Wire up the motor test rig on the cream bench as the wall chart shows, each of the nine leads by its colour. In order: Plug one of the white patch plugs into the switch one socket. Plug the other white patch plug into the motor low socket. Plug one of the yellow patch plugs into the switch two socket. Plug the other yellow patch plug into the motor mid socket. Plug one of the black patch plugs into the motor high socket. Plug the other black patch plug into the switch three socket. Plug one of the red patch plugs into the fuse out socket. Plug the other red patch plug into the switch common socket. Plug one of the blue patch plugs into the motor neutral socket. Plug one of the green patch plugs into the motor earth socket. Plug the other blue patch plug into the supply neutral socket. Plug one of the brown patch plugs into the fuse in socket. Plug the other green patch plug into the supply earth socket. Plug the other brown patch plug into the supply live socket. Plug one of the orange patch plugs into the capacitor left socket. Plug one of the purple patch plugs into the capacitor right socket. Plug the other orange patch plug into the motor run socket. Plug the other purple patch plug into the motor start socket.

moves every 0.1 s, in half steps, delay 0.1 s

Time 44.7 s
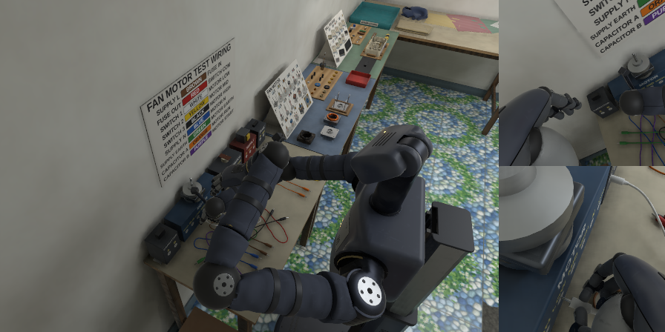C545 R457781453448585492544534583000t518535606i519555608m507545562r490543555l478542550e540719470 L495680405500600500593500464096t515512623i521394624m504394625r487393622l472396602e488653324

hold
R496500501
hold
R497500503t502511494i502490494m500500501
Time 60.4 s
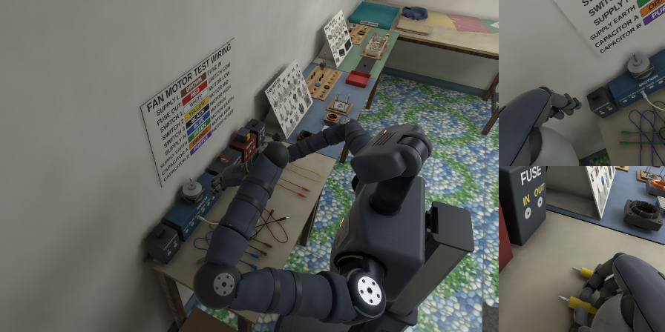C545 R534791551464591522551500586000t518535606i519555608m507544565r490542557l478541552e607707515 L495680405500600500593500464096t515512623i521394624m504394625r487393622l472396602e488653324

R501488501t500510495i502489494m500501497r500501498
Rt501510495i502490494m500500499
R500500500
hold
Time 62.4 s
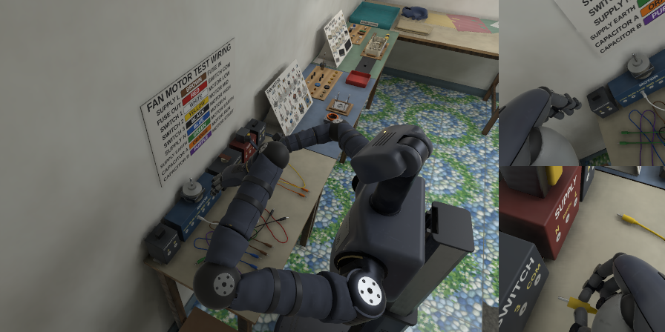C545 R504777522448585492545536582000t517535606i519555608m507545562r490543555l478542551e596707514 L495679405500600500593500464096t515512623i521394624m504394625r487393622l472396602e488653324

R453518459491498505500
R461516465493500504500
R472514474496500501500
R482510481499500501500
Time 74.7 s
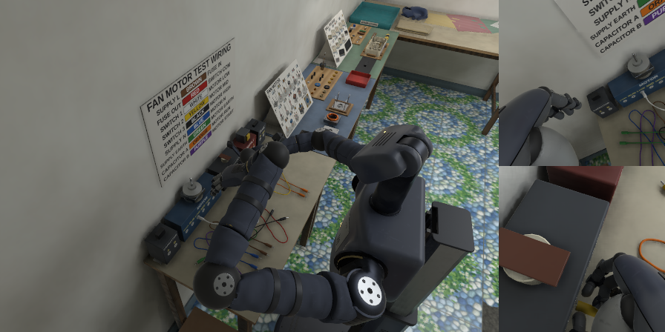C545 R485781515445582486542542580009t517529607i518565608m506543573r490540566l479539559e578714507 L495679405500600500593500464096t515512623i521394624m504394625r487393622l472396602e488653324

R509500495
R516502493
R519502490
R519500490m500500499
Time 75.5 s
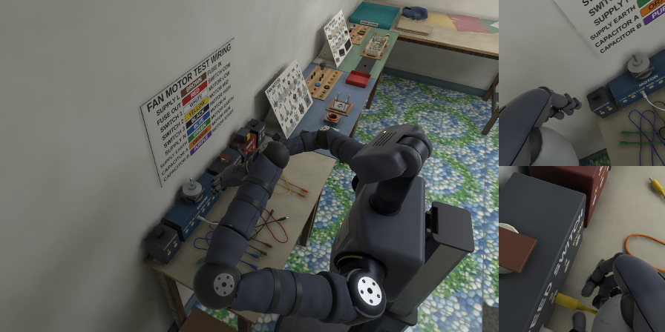C545 R491782512445582486542542580010t517529607i518564608m506544574r490540566l479539559e583713509 L495679405500600500593500464096t515512623i521394624m504394625r487393622l472396602e488653324

hold
R500500500
hold
Rt500505500i500495500
hold
Ri500495500
Ri500495500
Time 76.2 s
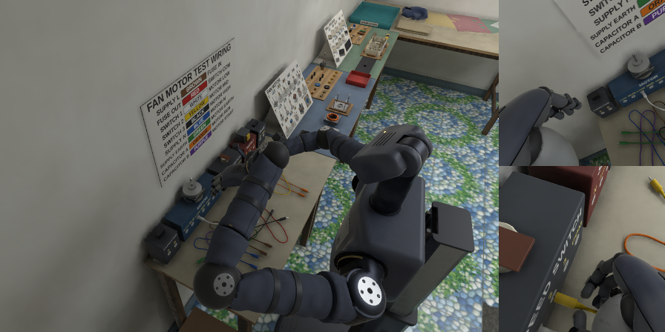C545 R491782512445582486542542580005t517532607i518561608m506544574r490540566l479539559e583713509 L495680405500600500593500464096t515512623i521394624m504394625r487393622l472396602e488653324

Rt500501500i500495500
Rt501497500i501495500
Ri501495500
Rt500498500
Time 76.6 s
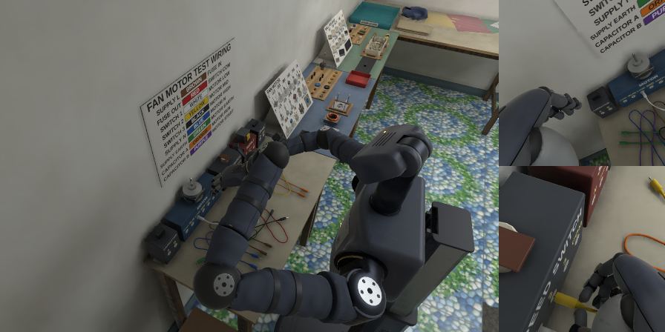C545 R491782512445582486542542580001t517534607i519556608m506544574r490540566l479539559e583713509 L495680405500600500593500464096t515512623i521394624m504394625r487393622l472396602e488653324

Rt500506498i500496498
Rt501514494i502491493m500500497r500500497l500500498
Rt502520489i503485488
Rt502521487i504483487m500500497r500500497l501500497
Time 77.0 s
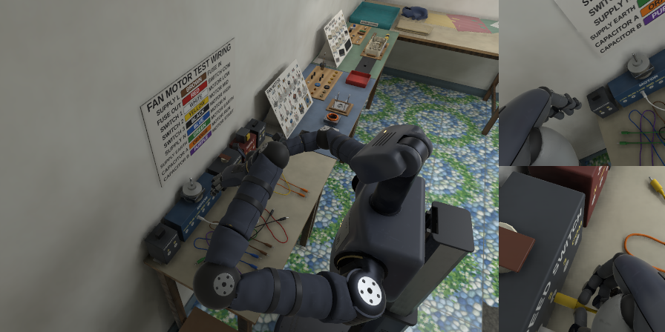C545 R491782512445582486542542580000t518535606i519552607m506544573r490540565l479539559e583713509 L495680405500600500593500464096t515512623i521394624m504394625r487393622l472396602e488653324

Rm500500497r500500497
Rt502517490i503485490m500500497l501501498
Rt502513493i503488493m500500497r500500497l501501498
Rt501509496i502491496m500500497r500500497l500500498
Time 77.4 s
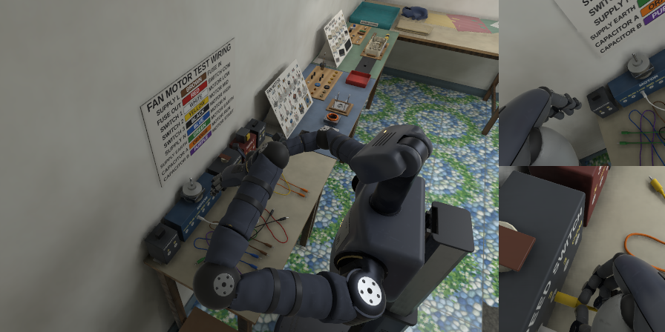C545 R491782512445582486543542580000t518537605i519552607m506544569r490540561l479539556e583713509 L495680405500600500593500464096t515512623i521394624m504394625r487393622l472396602e488653324

Ri502491495m500500497l500500498
Rt501510495m500500497r500501497l500500498
hold
Rt501511494i502490494m500501498l500501498
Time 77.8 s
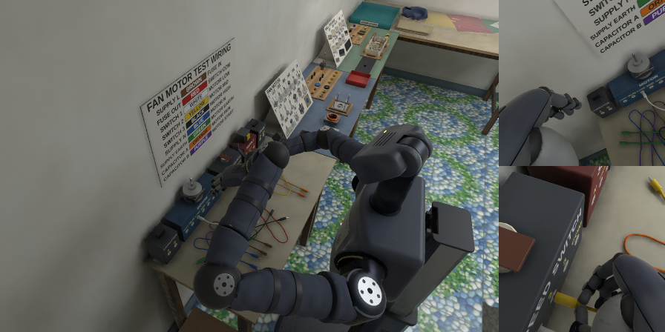C545 R491782512445582486543542580000t518537606i519552608m506544565r490541558l479540553e583713509 L495679405500600500593500464096t515512623i521394624m504394625r487393622l472396602e488653324

Rt501512494i502489494m500501498r499501499
R499500501i502489493
R497500503t501513493r499501499l500501499
R494500503i502487492r500501499
R491500503t502516491i502485490
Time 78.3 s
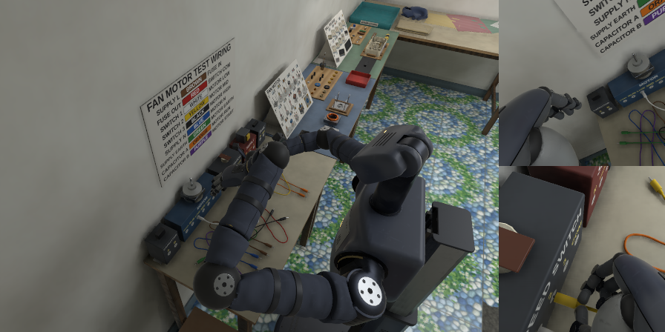C545 R491782512445582486543542580000t517537606i520552608m506545563r490542556l478541551e583713509 L495679405500600500593500464096t515512623i521394624m504394625r487393622l472396602e488653324

R490500504t503518489i503484488r500501500
R489498505t503520488i504482487
R486498505t503521486i504481485
R484498507t504521486
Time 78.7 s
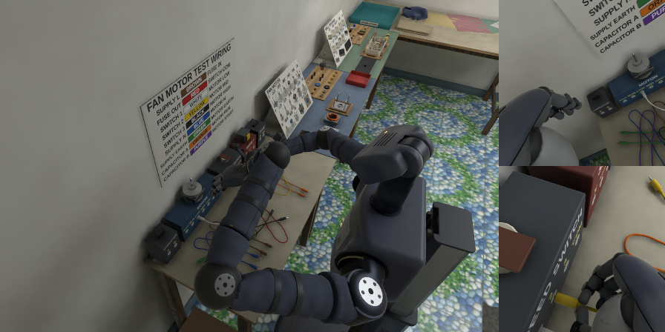C545 R490782512445582486543542580000t517537606i519552608m506545563r490543556l478542551e583714509 L495679405500600500593500463096t515512623i521394624m504394625r487393622l472396602e488653324

R483498508 L496502501
R481496510
R479496510
R479498510 L494502503
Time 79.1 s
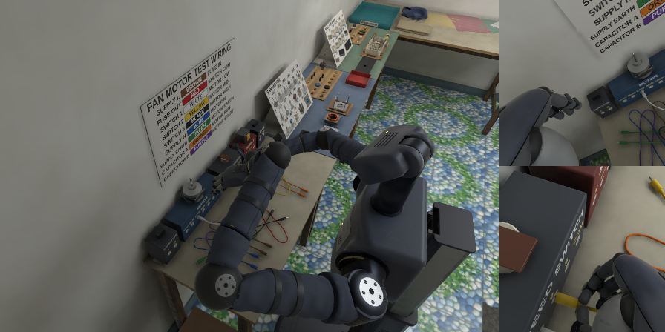C545 R490782513445582486543542580000t517537606i519552607m506545563r490543556l478542551e582714508 L496679404500600500593500463096t515512623i521394624m504394625r487393622l472396602e488653324

R479498510
R477498511
R476498512
R473498515
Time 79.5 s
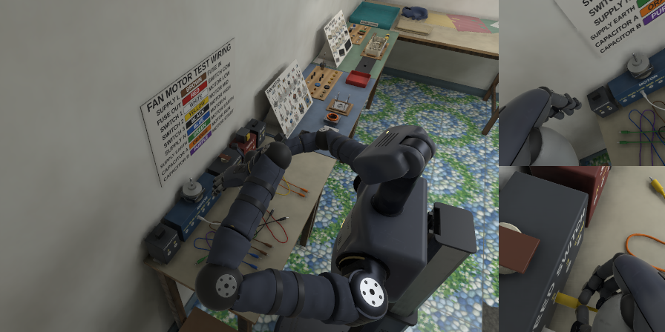C545 R490782513445583486543542580000t517537606i519552607m506545563r490543556l478542551e581714508 L496679404500600500593500463096t515512623i521394624m504394625r487393622l472396602e488653324

hold
R470496515
R467496518
R464496518
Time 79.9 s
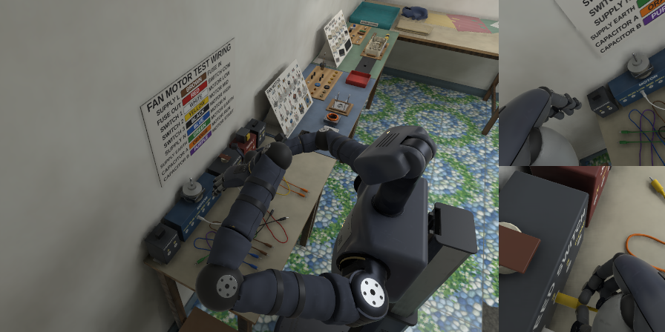C545 R490782513446583486543542580000t517537606i519552607m506545563r490543556l478542551e581714508 L496679404500600500593500463096t515512623i521394624m504394625r487393622l472396602e488653324

R493506504500500500500
hold
hold
hold
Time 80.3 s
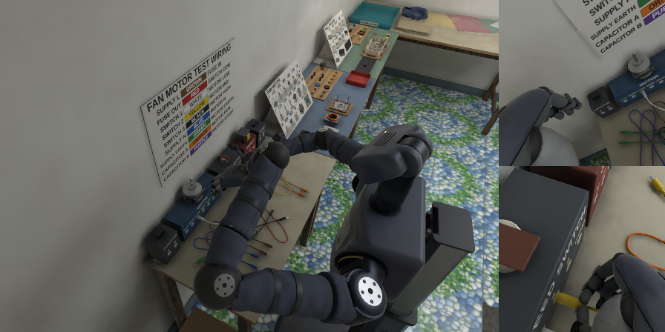C545 R490783512446583486544542580000t517538605i519552606m506545563r490543556l478542551e582714508 L495679405500600500593500464096t515512623i521394624m504394625r487393622l472396602e488653323

R491502505
R491502505
R494502506 L496502504
R497502503
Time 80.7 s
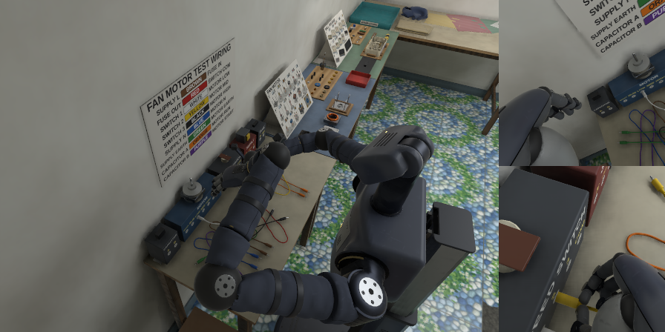C545 R490783512446583486543542580000t517538605i519552607m506545563r490543556l478542551e581714508 L495679404500600500593500464096t515512623i521394624m504394625r487393622l472396602e488653323

R501502501
R504502501
R506504500
hold
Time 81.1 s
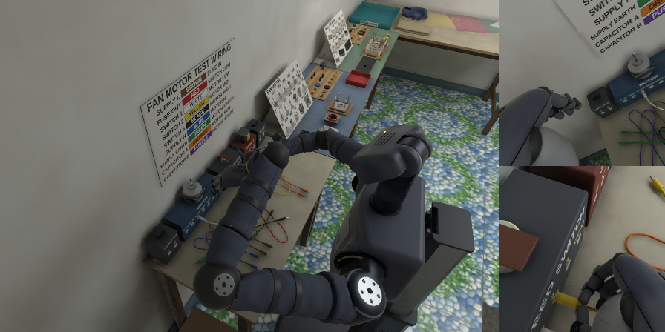C545 R490782512445583486543542580000t517537606i519551607m506545563r490543556l478542551e582714508 L495680405500600500593500464096t515512623i521394624m504394625r487393622l472396602e488653324

hold
hold
R500500500500500500500
hold
hold
hold
R500500500
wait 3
Ri504481486
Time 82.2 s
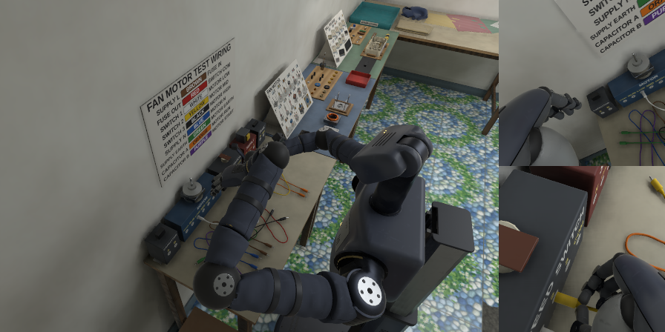C545 R490782512446583486543542580000t517537606i519552607m506545563r490543556l478542551e582714508 L495680405500600500593500464096t515512623i521394624m504394625r487393622l472396602e488653324

Rt503515491i503488491m500500502r500499502l500499501
Rt501502498i500502498m500499507r500497504l501499503
Rt500492500i498513500m500499506r500498508l501498507
Rt500491501i498515501m500499508r500499505l500499505
